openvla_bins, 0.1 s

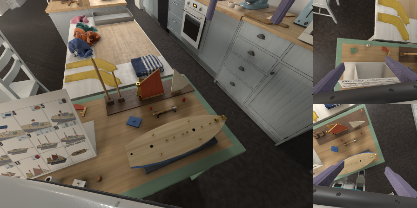R 189 -196 281, 0 63 77, 99 13 -10, 128. L -647 -56 341, 11 35 93, 82 -56 11, 128. Base. Head 9 51. Camera 568, 0 -63 -77

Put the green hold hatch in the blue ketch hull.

128 128 128 128 128 128 255 127 127 135 126 127 130 255 128 128 128 128 128
